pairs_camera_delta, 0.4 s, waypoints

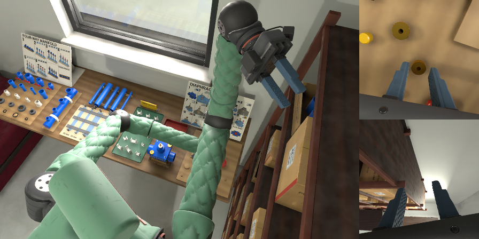R 214 -48 500, 41 83 -38, 20 -49 -85, 40. L 164 283 1543, -1 55 84, 27 -81 53, 31. Base. Camera 1482, 1 -55 -84

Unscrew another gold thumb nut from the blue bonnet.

R: position x=+0 y=+0 z=+0 rotation rx=+0.0 ry=+0.1 rz=+0.0 | L: position x=-57 y=-46 z=-22 rotation rx=-0.2 ry=+20.8 rz=+31.8 | base forward=+0 left=+0 turn_left=+0.0
